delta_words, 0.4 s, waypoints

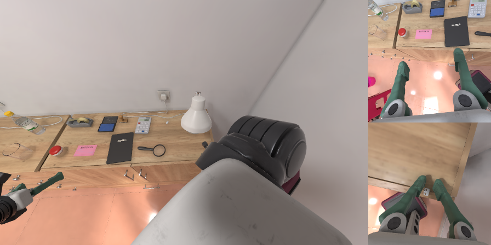R 134 750 281, -5 87 48, 100 1 8, 18. L -511 480 81, -25 73 63, 94 2 34, 100. Camera 777, 0 81 58, 100 0 0

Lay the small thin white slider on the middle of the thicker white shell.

R down 8 near 16 tipaway 0 open 1 L near 1
